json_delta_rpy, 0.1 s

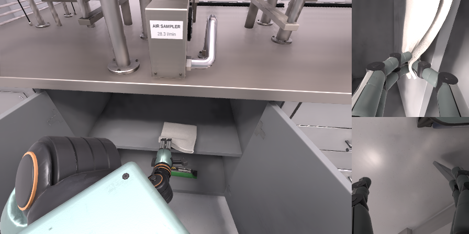R 328 -238 348, 0 0 -100, 0 100 0, 126, tips 0 -75 146, 12 74 147, -12 74 147. L 351 412 452, 65 68 -33, -21 -26 -94, 0, tips 0 9 147, 12 -5 148, -12 -6 147. Head 50 44. Camera 103 63 1021, 46 55 -70, 76 -64 0

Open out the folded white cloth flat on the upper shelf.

{"left": {"position": {"x": -0.6, "y": -2.4, "z": -5.9}, "rotation": {"roll": -2.8, "pitch": 3.0, "yaw": 0.7}}}
